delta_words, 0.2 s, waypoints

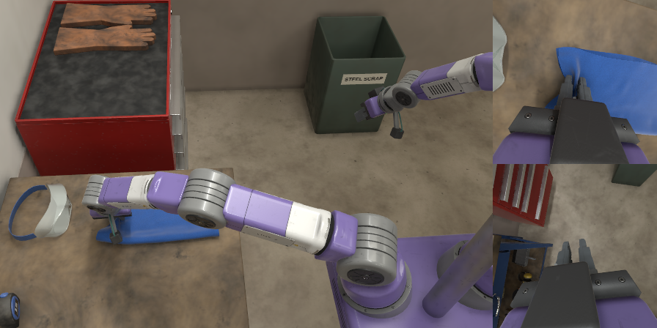R 377 899 959, -24 85 48, 89 0 45, 18. L -300 1052 698, -6 93 37, 99 0 14, 14. Camera 1974, 4 76 65, 100 -5 0

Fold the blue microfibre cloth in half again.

R left 1 L down 4 cw 1 close 6
